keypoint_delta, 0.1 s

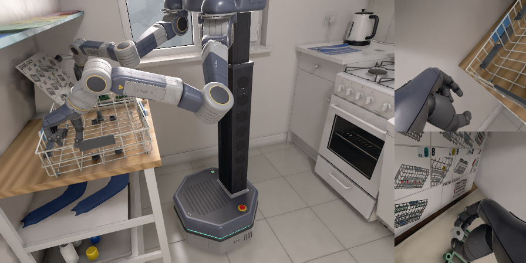R -655 402 1286, 0 100 0, -60 0 80, 20, tips 15 32 123, 23 67 125, 6 67 124, -10 43 56, -22 42 51. L -387 347 577, -15 99 -2, 99 15 -6, 18, tips 15 -23 124, 15 -70 125, 6 -43 73, -10 -40 65, -21 -39 59. Base. Camera 1328, -3 50 87, 100 6 0

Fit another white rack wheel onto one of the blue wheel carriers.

R505488503494501513508501487t501513496i499493498m500494498r500500500l501499500 L497500501507499505515503495t500499500i500501500m500500501r500500501l500500500 B500500500
